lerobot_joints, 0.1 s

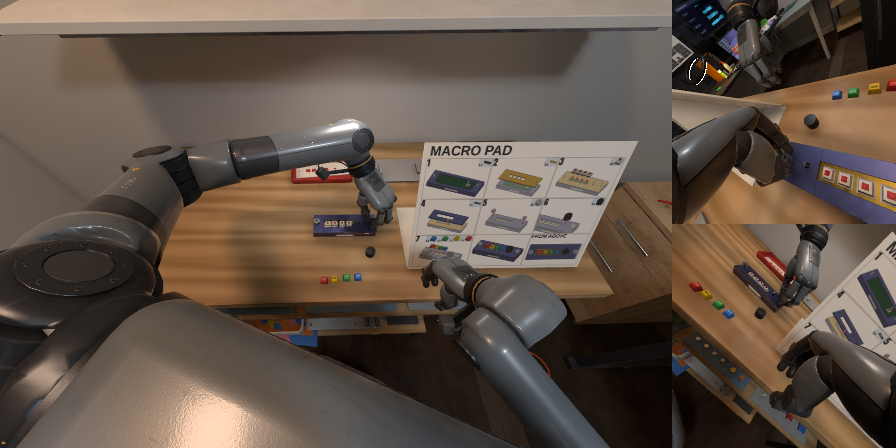R joints -5 45 -42 143 13 -75 29, 370 -101 53, -5 -3 -100, 85 52 -5, 31, tips 17 23 123, 26 71 125, 6 71 125, -13 40 67. L joints 48 49 -54 98 99 -71 -65, 511 85 42, 1 0 -100, 35 94 0, 7, tips 17 -35 123, 24 -58 125, 6 -58 125, -14 -43 56. Torso joints 633. Head 22 56. Camera 116 27 596, 52 21 -83, 37 -93 0
{"right_j1.pos": -5.1, "right_j2.pos": 44.6, "right_j3.pos": -41.8, "right_j4.pos": 143.4, "right_j5.pos": 12.7, "right_j6.pos": -74.7, "right_j7.pos": 28.5, "right_grip.pos": 33, "right_thumb_x.pos": 16.7, "right_thumb_y.pos": 22.8, "right_thumb_z.pos": 123.4, "right_index_x.pos": 25.7, "right_index_y.pos": 70.6, "right_index_z.pos": 124.6, "right_middle_x.pos": 5.6, "right_middle_y.pos": 70.6, "right_middle_z.pos": 124.5, "right_ring_x.pos": -13.1, "right_ring_y.pos": 40.5, "right_ring_z.pos": 66.9, "left_j1.pos": 47.7, "left_j2.pos": 49.1, "left_j3.pos": -54.4, "left_j4.pos": 97.6, "left_j5.pos": 99.3, "left_j6.pos": -70.6, "left_j7.pos": -65.3, "left_grip.pos": 7, "left_thumb_x.pos": 17.4, "left_thumb_y.pos": -34.8, "left_thumb_z.pos": 122.9, "left_index_x.pos": 24.5, "left_index_y.pos": -58.2, "left_index_z.pos": 124.8, "left_middle_x.pos": 5.6, "left_middle_y.pos": -58.1, "left_middle_z.pos": 124.6, "left_ring_x.pos": -13.5, "left_ring_y.pos": -42.5, "left_ring_z.pos": 56.3, "t1.pos": 633.2, "pan.pos": 21.9, "tilt.pos": 56.0}

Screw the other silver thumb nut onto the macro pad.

{"right_j1.pos": -5.1, "right_j2.pos": 44.6, "right_j3.pos": -41.8, "right_j4.pos": 143.4, "right_j5.pos": 12.8, "right_j6.pos": -74.7, "right_j7.pos": 28.5, "right_grip.pos": 32, "right_thumb_x.pos": 16.8, "right_thumb_y.pos": 23.4, "right_thumb_z.pos": 123.9, "right_index_x.pos": 25.7, "right_index_y.pos": 70.2, "right_index_z.pos": 124.6, "right_middle_x.pos": 5.6, "right_middle_y.pos": 70.2, "right_middle_z.pos": 124.7, "right_ring_x.pos": -13.2, "right_ring_y.pos": 39.7, "right_ring_z.pos": 66.4, "left_j1.pos": 50.8, "left_j2.pos": 45.2, "left_j3.pos": -55.2, "left_j4.pos": 91.5, "left_j5.pos": 102.3, "left_j6.pos": -78.8, "left_j7.pos": -77.4, "left_grip.pos": 0, "left_thumb_x.pos": 17.0, "left_thumb_y.pos": -39.8, "left_thumb_z.pos": 121.6, "left_index_x.pos": 24.5, "left_index_y.pos": -54.4, "left_index_z.pos": 123.4, "left_middle_x.pos": 5.6, "left_middle_y.pos": -56.1, "left_middle_z.pos": 123.9, "left_ring_x.pos": -13.4, "left_ring_y.pos": -42.6, "left_ring_z.pos": 56.2, "t1.pos": 633.1, "pan.pos": 21.9, "tilt.pos": 56.0}
